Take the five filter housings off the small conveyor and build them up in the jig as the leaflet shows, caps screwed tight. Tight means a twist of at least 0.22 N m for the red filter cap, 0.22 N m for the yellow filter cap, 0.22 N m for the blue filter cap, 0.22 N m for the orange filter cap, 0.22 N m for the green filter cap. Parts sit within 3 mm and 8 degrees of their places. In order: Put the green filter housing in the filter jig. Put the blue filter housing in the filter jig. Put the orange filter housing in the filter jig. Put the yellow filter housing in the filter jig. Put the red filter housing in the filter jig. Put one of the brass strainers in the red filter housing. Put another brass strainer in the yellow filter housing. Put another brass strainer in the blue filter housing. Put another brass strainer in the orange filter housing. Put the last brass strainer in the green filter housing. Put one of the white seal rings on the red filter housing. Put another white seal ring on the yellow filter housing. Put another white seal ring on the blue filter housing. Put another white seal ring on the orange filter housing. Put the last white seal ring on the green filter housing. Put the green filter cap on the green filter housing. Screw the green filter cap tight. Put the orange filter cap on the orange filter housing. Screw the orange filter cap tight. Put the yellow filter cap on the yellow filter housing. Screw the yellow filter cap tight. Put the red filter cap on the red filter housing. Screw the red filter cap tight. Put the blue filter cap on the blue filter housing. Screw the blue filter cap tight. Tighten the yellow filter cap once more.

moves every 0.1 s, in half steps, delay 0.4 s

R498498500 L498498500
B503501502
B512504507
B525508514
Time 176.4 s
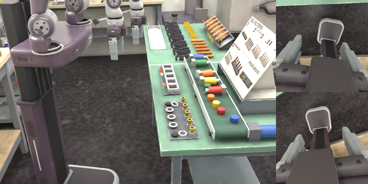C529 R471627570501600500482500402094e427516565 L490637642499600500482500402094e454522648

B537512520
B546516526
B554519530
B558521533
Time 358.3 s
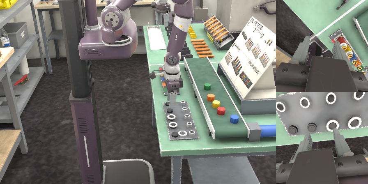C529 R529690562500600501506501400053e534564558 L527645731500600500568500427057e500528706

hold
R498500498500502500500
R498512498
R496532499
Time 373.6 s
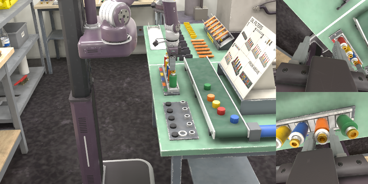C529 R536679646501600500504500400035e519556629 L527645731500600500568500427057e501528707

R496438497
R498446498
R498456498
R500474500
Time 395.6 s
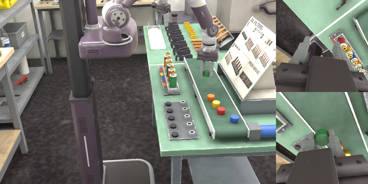C529 R573671608500600500597500476033e533557597 L527645731500600500568500427057e501527707

R433482533502390502500
R435482534502390502500
R435484534502390502500
R435484534502390502500
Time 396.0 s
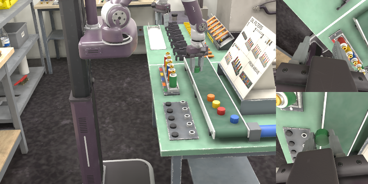C529 R560668615500600500587500549033e526550603 L527645731500600500568500427057e501528707

R437484532502394502500
R448486525502410500500
R459490519502432500500
R477494509502462502500
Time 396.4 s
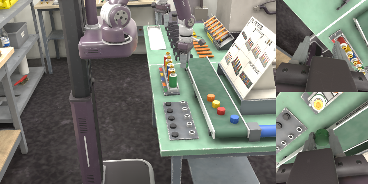C529 R546665623500600499525501597033e518545608 L527645731500600500568500427057e501528707

R492496501500486502500
hold
hold
R498512500
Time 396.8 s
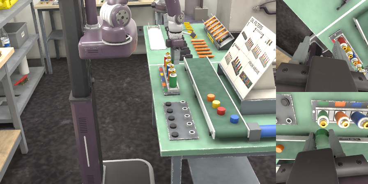C529 R537662629500600500466500594033e512542611 L527645731500600500568500427057e501528707

R498526500
R498542498
R498552498
R498550498
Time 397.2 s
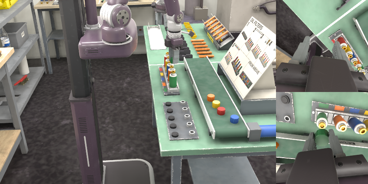C529 R537662629500600500464500593033e513543611 L527645731500600500568500427057e501528707

R498540498
R498528498
R498520498502508498500
R496510497500548498500
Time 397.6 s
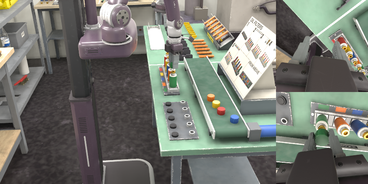C529 R537672629499600499464500593033e517551614 L527645731500600500568500427057e501528707

R496508497500594500500
R498502498500616500500
R497502495498620500500
R499502496498620500500
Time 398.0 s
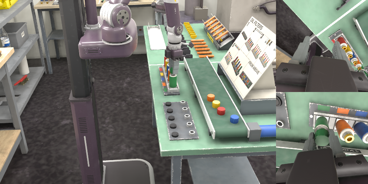C529 R537677629500600500470500595033e518555615 L527645731500600500568500427057e501527707

R498502498500622500500
R498502498500622500500
R498502498500622500500
R498502498500622500500
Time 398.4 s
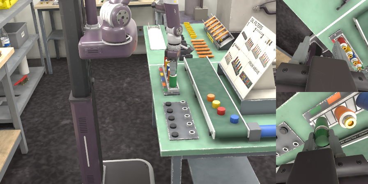C529 R537678629500600500550500587033e519555615 L527645731500600500568500427057e501528707

R498502500500622500500
R498502500500620500500
R498502498500620500500
R498502498500622498500
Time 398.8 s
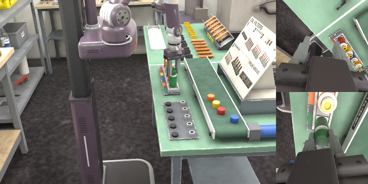C529 R537678629500600500599500516033e519554615 L527645731500600500568500427057e501528707

R498502498500622498500
R500502498500620498500
R500502498500620500500
R500502498500622498500
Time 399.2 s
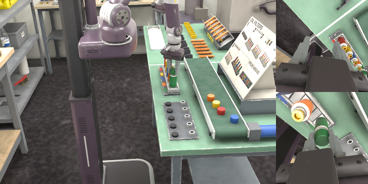C529 R536678629500600500575500434033e519554616 L527645731500600500568500427057e501528707

R500502498500622498500
R500502498500620498500
R500502498498622498500
R500502498498622498500
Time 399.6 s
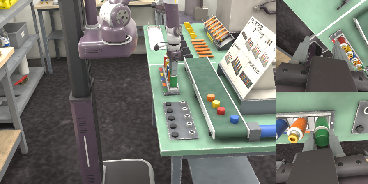C529 R536678629500600500497500400033e519555616 L527645731500600500568500427057e501528707

R500502498500620498500
R501502496500620498500
R499502496498622500500
R499502496498622500500
